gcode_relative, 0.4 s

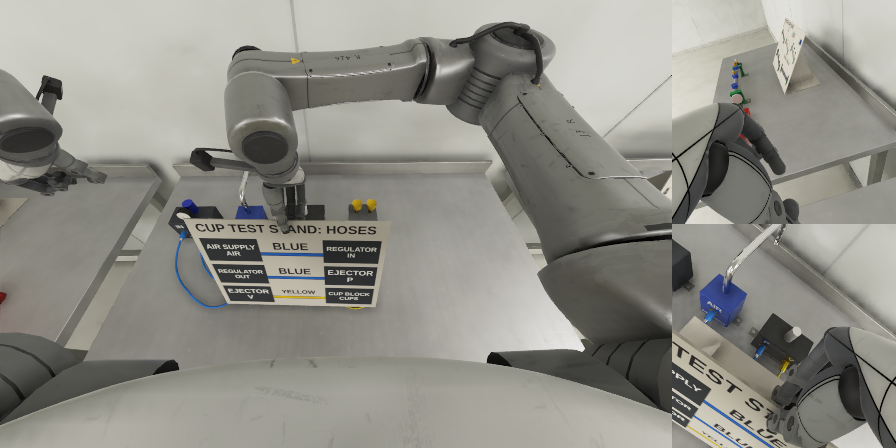R 390 99 1127, -40 1 -92, 92 -2 -40, 0, tips 17 41 134, 25 54 136, 7 55 135, -12 53 131. L 475 518 1171, 35 3 -94, 10 -100 0, 15, tips 16 -29 122, 18 -72 124, 7 -47 80, -11 -43 71. Base. Camera 127 2 1507, 57 -1 -82, -2 -100 0

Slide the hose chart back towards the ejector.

T1 G91 G1 X-0.5 Y0.0 Z-7.0 A0.2 B-0.6 C0.0 S0.0
T1 M100 (middle) -0.2 1.0 0.3
T2 G91 G1 X0.0 Y0.0 Z0.0 A0.0 B0.0 C0.0 S14.8
